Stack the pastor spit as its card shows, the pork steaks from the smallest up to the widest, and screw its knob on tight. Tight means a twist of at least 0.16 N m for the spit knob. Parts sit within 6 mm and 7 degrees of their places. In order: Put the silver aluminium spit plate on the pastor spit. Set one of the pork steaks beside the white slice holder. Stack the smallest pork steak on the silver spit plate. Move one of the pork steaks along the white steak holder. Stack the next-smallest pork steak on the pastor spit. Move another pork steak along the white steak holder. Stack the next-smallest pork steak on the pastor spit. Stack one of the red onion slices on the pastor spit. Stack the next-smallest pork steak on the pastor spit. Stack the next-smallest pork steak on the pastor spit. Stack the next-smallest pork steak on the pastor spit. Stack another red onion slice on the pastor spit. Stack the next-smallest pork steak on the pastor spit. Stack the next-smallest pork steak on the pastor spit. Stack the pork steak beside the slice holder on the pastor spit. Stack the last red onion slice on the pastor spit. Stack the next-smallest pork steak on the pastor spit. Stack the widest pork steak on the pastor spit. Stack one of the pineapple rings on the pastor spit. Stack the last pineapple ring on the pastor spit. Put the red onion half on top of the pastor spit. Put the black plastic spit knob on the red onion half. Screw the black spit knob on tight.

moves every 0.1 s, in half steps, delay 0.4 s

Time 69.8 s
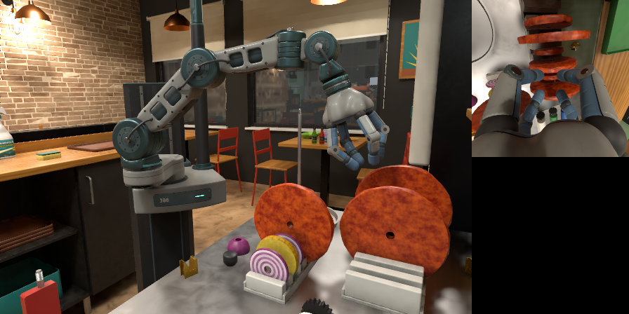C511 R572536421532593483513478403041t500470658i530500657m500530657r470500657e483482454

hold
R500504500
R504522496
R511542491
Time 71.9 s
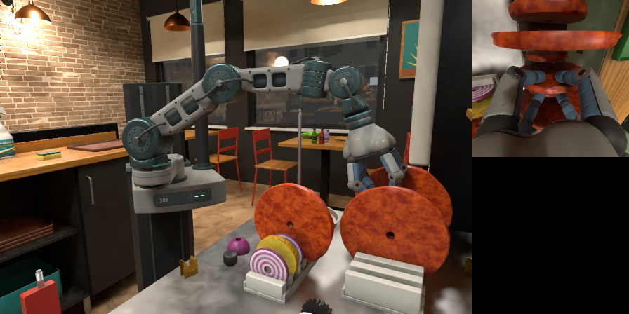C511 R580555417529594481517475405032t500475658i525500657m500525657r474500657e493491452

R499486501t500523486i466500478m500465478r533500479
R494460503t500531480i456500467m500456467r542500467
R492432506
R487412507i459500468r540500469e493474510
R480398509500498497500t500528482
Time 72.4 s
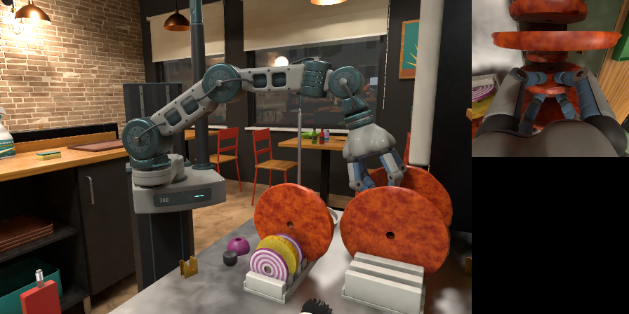C511 R580555417529594481517476405025t500478657i522500657m500522657r478500658e493491452

R466384514500494494500
R448376513498492490500
R432378512497490489500
R418390501497490492500
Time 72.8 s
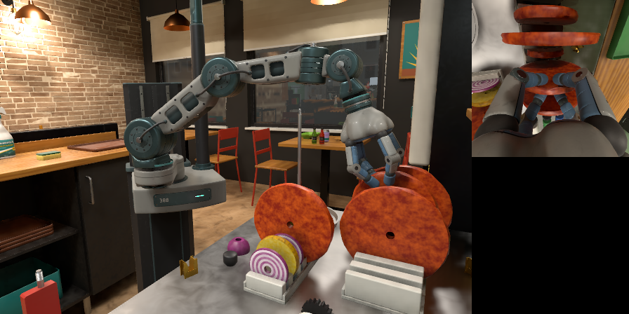C511 R578543417529594481517476405020t500481656i520500656m500520657r480500656e492487453

R407402487497492494500
R398428464496494499500
R393460440496496504500
R403498419497502509500
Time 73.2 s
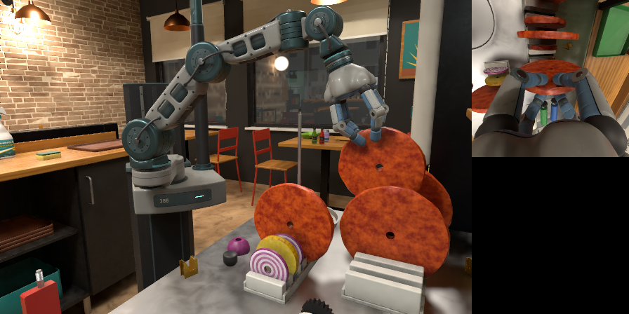C511 R569519420535592482521474406020t500481656i520500656m500520656r480500656e480477455

R423532405499506513500
R449560400502510513500e502528455
R476578398506512511500
R503588402509512506500
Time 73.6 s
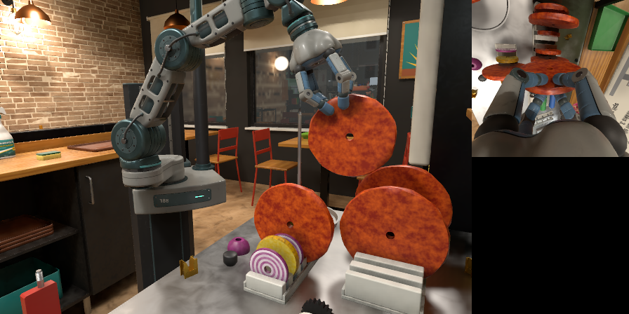C511 R548504413537591481525471408020t500481656i520500656m500520656r480500656e463470454

R527588412513510498500
R545578434515506493500
R549558458517504489500
R551538480514502486500
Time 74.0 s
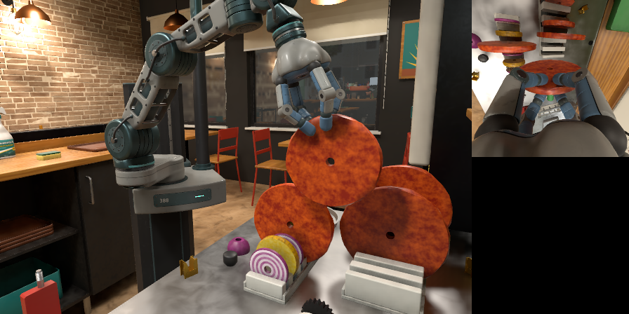C511 R537515393528594481522474406020t500481656i520500656m500520656r480500656e462475444

R545524491511500486500
R538516495511498486500
R530514498510498487500e544542476
R520524503506498491500t500527483r540500469e529564462
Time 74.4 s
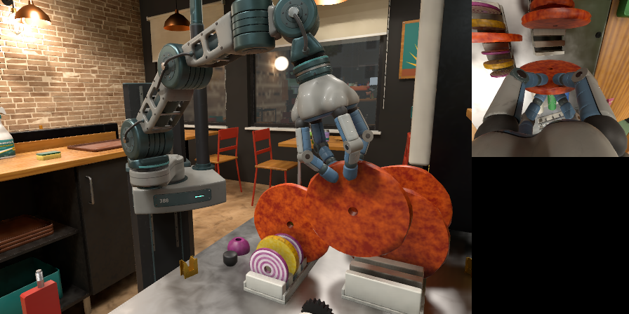C511 R545532378529595489516484403020t500481656i519500656m500520656r480500656e473483430

R508532500504500496500e508568463
R499524499503500497500
hold
hold
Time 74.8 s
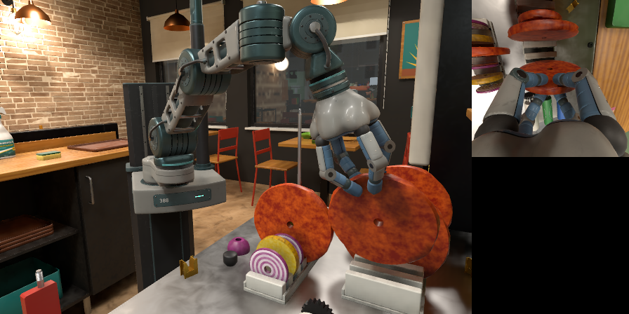C511 R554537377538593497516490402020t500481656i519500656m500520656r480500656e483487425

hold
hold
hold
R500500500
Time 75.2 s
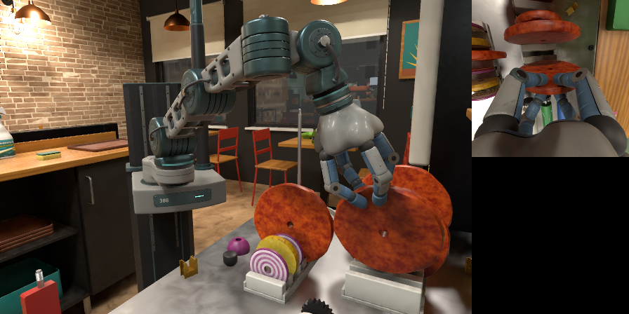C511 R555542378540592499516492402020t500481656i519500656m500520656r480500656e484497420

R499506499497502500500
R497508497e494524489
R497508497e490514493
R496502496e491502497
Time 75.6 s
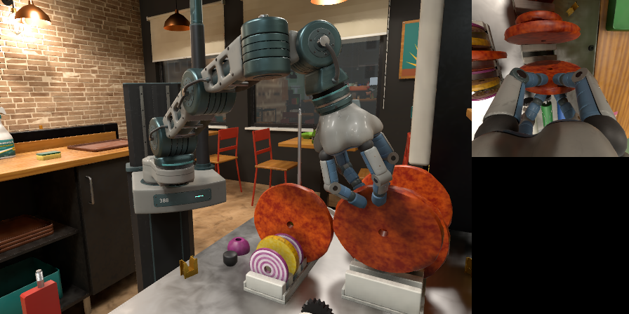C511 R555542378540592499516492402020t500481656i519500656m500520656r480500656e484496420

R494500494e494498497
R494500492e496498499
R496500496e497502497
R504500507493500504500e503516500
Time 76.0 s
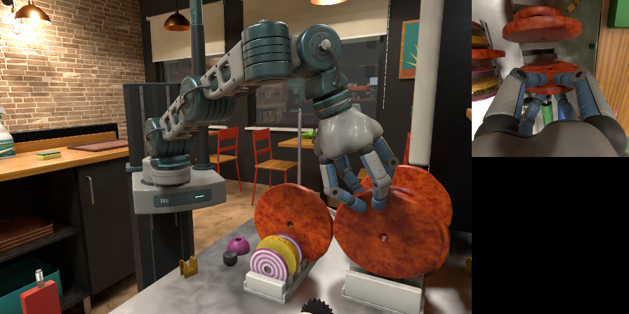C511 R555544377539592497515491402020t500481656i519500656m500520656r480500656e483500418

R510500518486500509500
R514500525485500510500
R516500524485500510500
R517500525485500510500t500526484i459500468m501458467r540500468
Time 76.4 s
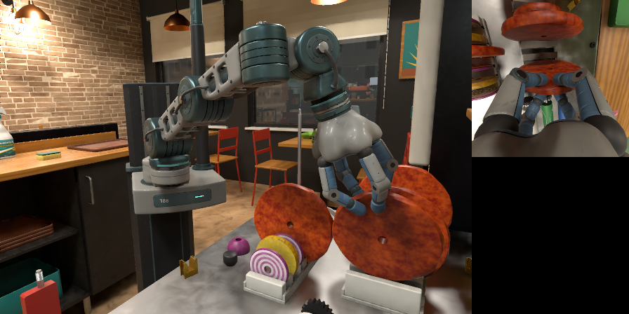C511 R554544376539592497515491402020t500481656i519500656m500520656r480500656e483500417

R514500525485500510500e519530521
R509500517e509518514
R501498507496500501500
hold
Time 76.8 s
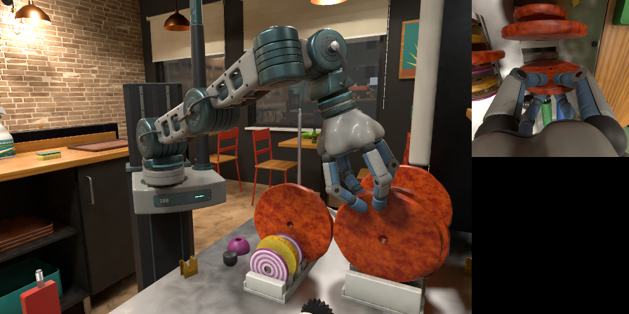C511 R557545380533594488516482403020t500481656i519500656m500520656r480500656e486507419

hold
hold
hold
hold
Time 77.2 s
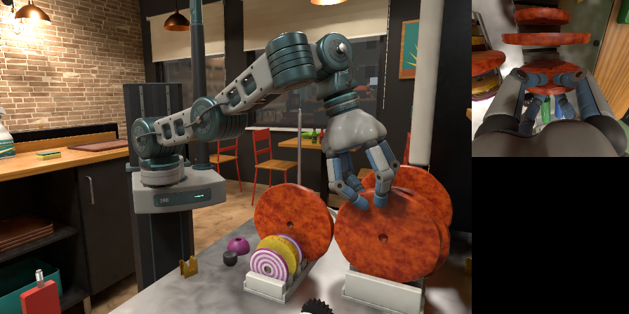C511 R558545383529594481517476404020t500481656i519500656m500520656r480500656e489511422

hold
Re489504506
hold
Re485506510
hold
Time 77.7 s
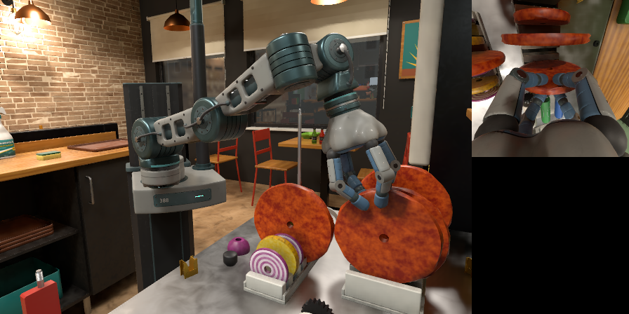C511 R558545383529594481517476404020t500481656i519500656m500520656r480500656e489511422

hold
Re493498507
hold
Re492498509
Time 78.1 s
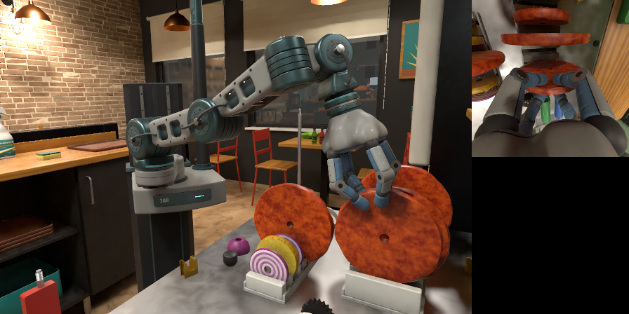C511 R559545383528594481517476404020t500481656i519500656m500520656r480500656e487512423

Re492498511
Rt500526485m501458467e490500510
Rm501458466e489500511
Re489500514
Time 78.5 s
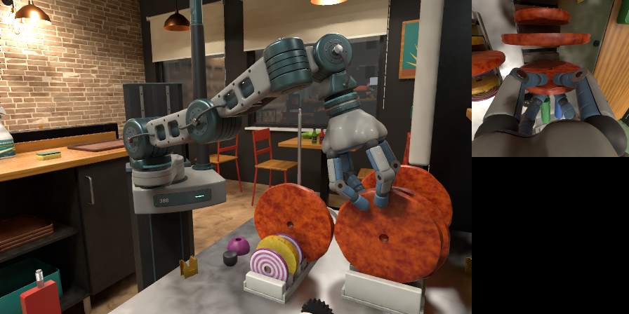C511 R558545383529594481517476404020t500481656i519500656m500520656r480500656e486512424

Re487500516
Rm501458466e487500516
Rm501458466e486500517
Rm501458466e486500517
Rm501458466e479508533
Rm501458466
Rm501458466e488504538
Rm501458466
Rm501458466
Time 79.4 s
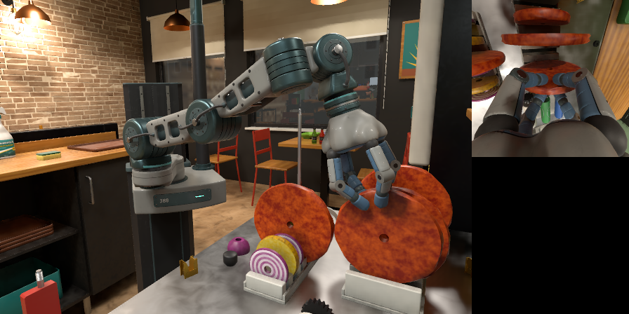C511 R559545383529594481517476404020t500481656i519500656m500520656r480500656e486512424

Rm501458466
Rt500525485m501458466
R501504501i459500467m501458466e490458524
R500522500m501458466e480456528
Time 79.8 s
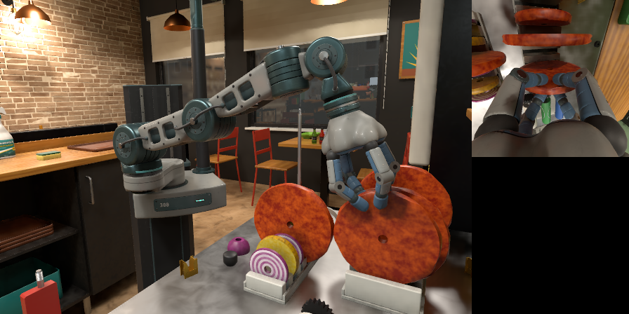C511 R558546383528594482517476404020t500481656i519500656m500520656r480500656e483512430

R494534500m502458466e486482514
R497546500m502458466e486500509
R500536500m502458466e489504506
R499512501m502458466e496502501
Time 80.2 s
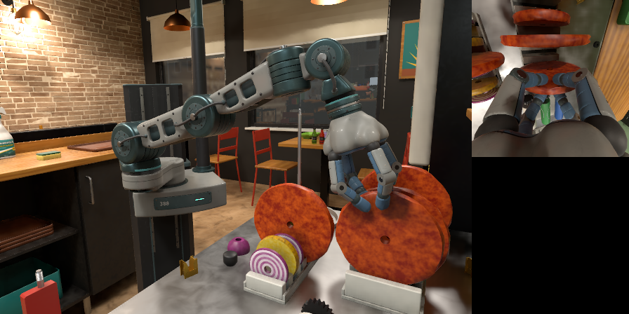C511 R559546383529594482517476404020t500481656i519500656m500519656r480500656e483509432

Rm502458466e497498500
R500500500m502458466
Rm502458466
R499498501t500522488i463500473m502463472r536500474
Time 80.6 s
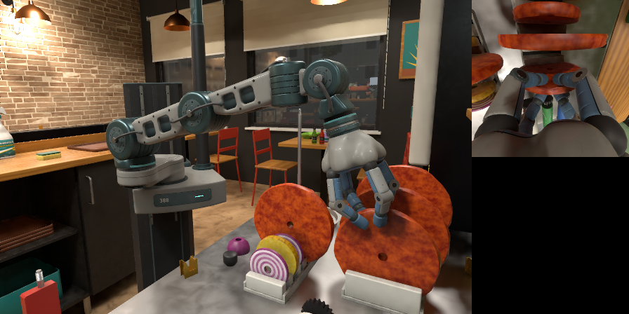C511 R559555383529594481517476404020t500481656i519500656m500519656r480500656e481508434

Rt500509496i483500491m501483491r516500491
Rt500499500i501500500m500501500r499500500
Rt500497500i503500500m500503500r497500500
Rt500496500i504500500m500504500r496500500
Rt500493500i507500500m500507500r493500500
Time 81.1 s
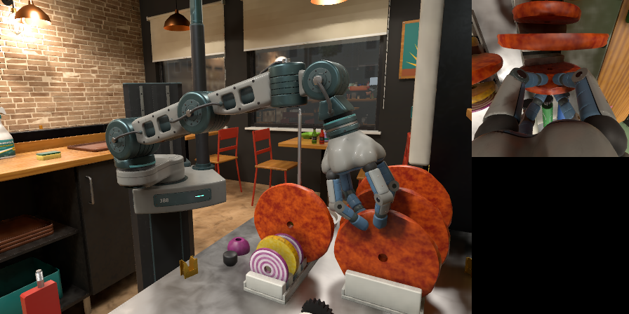C511 R559555383529594481517476404020t500481656i519500656m500520656r480500656e480508434

R500500500t500492500i508500500m500508500r492500500
Rt500494501i507500501r495500501
R500500500t500498501i503500501m500502501
R493482504r500500501
R486458509
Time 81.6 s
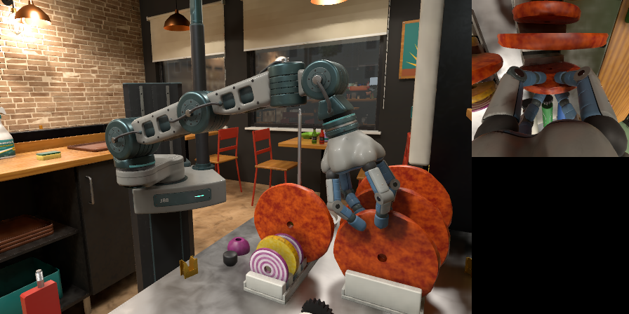C511 R558554383529594481517475405031t500475656i525500657m500525657r475500656e480507434

R479438516501500501500
R473430524504500501500
R469438534511498503500
R462454547520496505500
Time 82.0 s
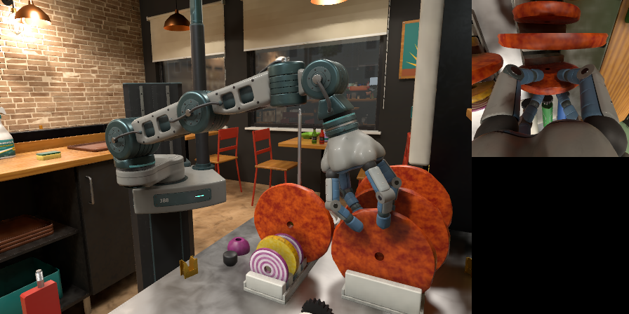C511 R558553383529594481517476405041t500470657i531500658m500530658r470500657e480507434

R464474574528492505500
R470486605537488505500
R500494617528490503500
R545502611514492497500
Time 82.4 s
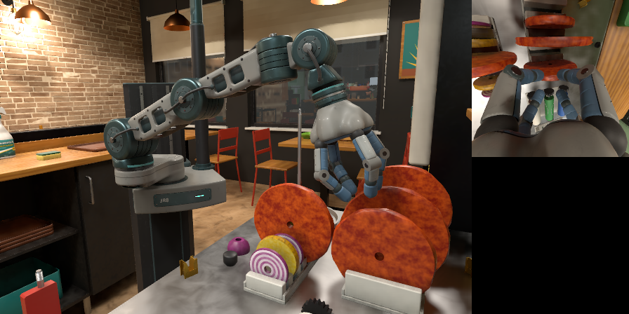C511 R553540388528595484517478404041t500470657i530500658m500530658r470500658e476499435

R584498591500494489500
R611490567493496482500e544520532
R609488557500496475500e538522518
R595492560514496469500e528514503
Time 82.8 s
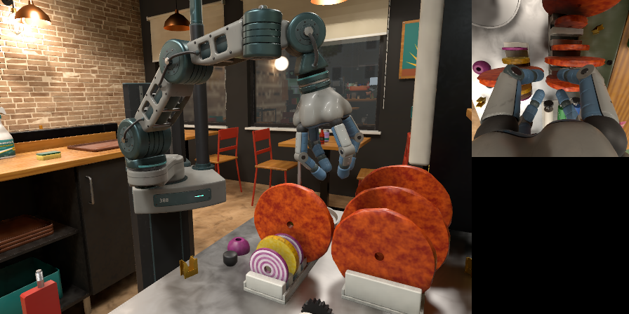C511 R548536407526597504523497403040t500470657i530500658m500530658r470500658e471479437

R564506546521496473500
R533526524518496484500
R513528507510498493500
hold
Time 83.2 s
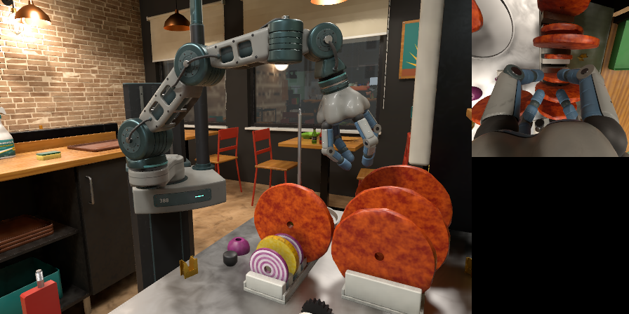C511 R569534423536593504527494404040t500470657i530500658m500530658r470500658e479481444

R500502500501500499500
hold
hold
R504516496
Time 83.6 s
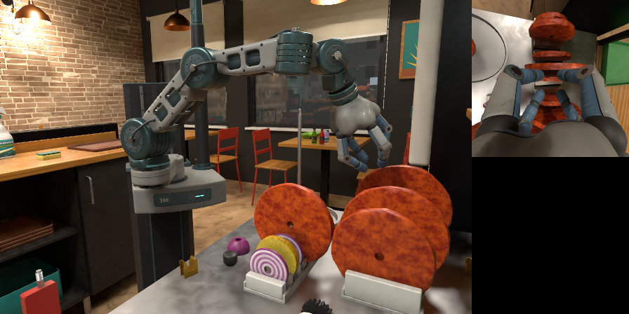C511 R578538430547587515528501404040t500470657i530500658m500530658r470500658e482483442

R510534490
R514546489
R515548490
R514546491
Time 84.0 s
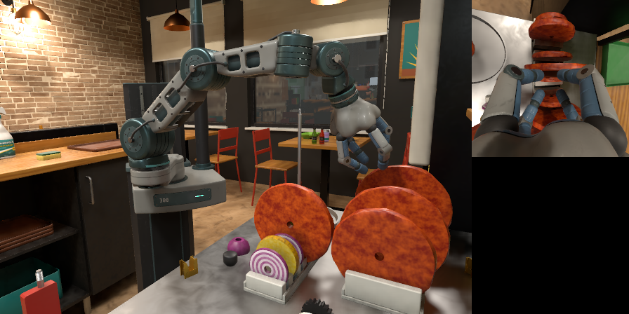C511 R578538430548587516528502404040t500470657i530500658m500530658r470500658e482483442

R515546490
R514548489
R513548490
R514548491e514528494
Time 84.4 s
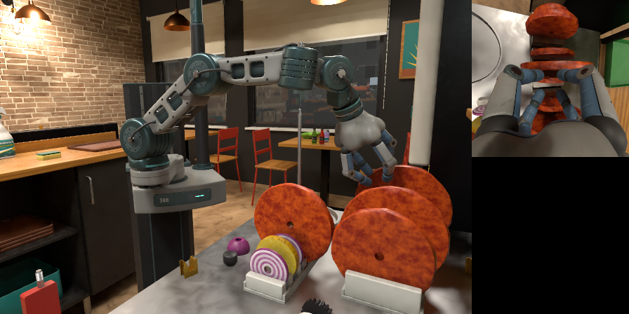C511 R580546428547587516528502404040t500470657i530500658m500530658r470500658e484487441

R514546491e515532493
R514544491
R511540491
R511534494
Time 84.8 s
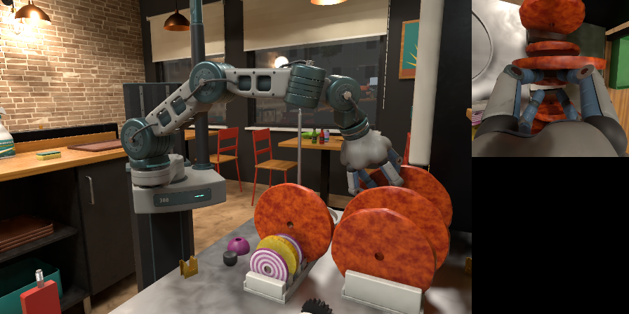C511 R584556426548587516528502404040t500470657i530500658m500530658r470500658e487492439

R508528494
R504514496
R501504499
hold
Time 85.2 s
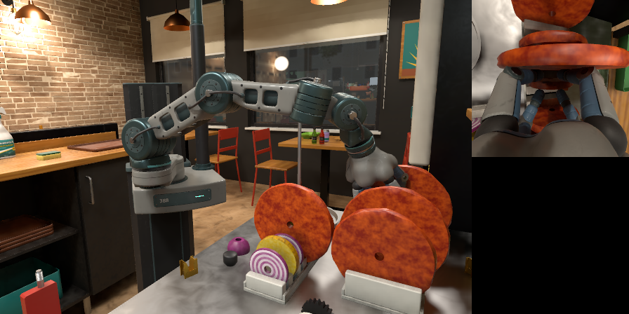C511 R586566424548587516528502404040t500470657i530500658m500530658r470500658e491498438

hold
R500500500
hold
Rt500505500i495500500m500494500r505500500
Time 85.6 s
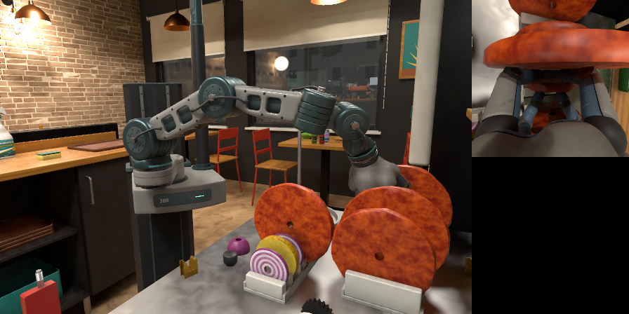C511 R588570423548586516528502404040t500470657i530500658m500530658r470500658e492500437

hold
Rt500505500i494500500m500494500r505500500
Ri494500500r505500500
Rt500501500i498500499m500497499r502500499
Rt500512494i481500491m500479490r519500491
R499488501t500523487i466500478m500463477r535500478
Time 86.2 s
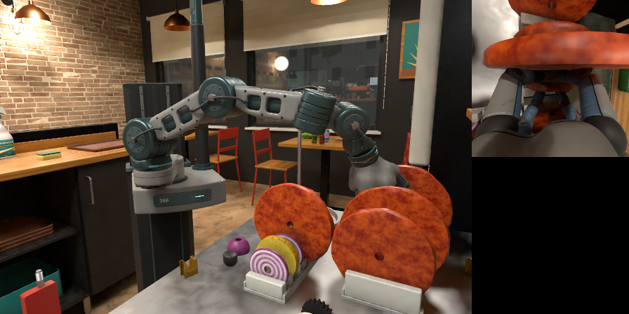C511 R588570423548586516528502404033t500474657i527500658m500526658r473500658e492500437

R496462504t500530481i457500468m500455466r543500468
R492434509i459500469
R486418514500498497500t500527483i460500470
R465414519500502489500
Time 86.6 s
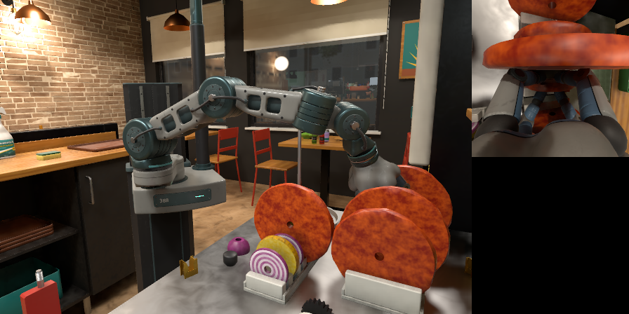C511 R587570423547587515528502404027t500477657i523500657m500523658r477500657e492500438

R434414522497510477500t500526484i461500471e387420538
R404414515498520467500
R397408516504522459500t500524486i463500473r540500470
R408404522514520455500
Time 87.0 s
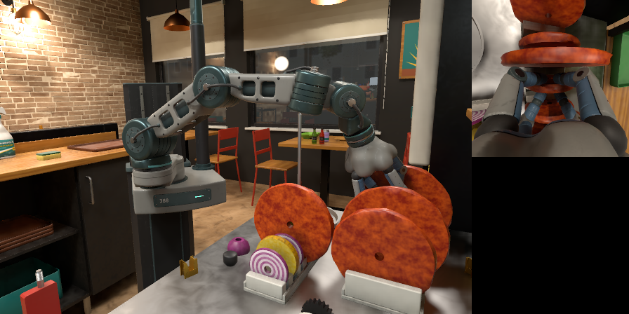C511 R585557424548587514527500404022t500480654i520500655m500521657r479500656e489494439

R421398529524516450500
R432396535532512447500
R444400540538508447500
R455404549543504450500
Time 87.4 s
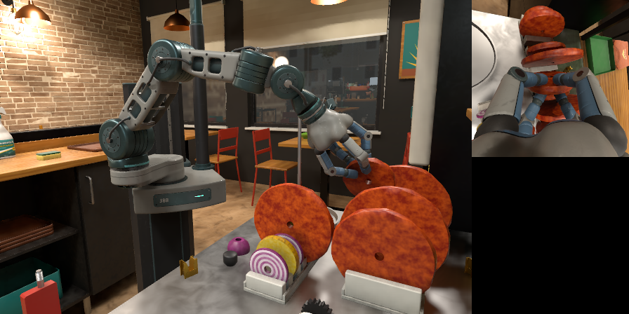C511 R567538427569572506513496401022t500480654i519500655m500521657r479500656e462477448

R461412560550500454500
R461422574553498460500
R458432588555494464500e466500531
R454450601553492471500e471498536
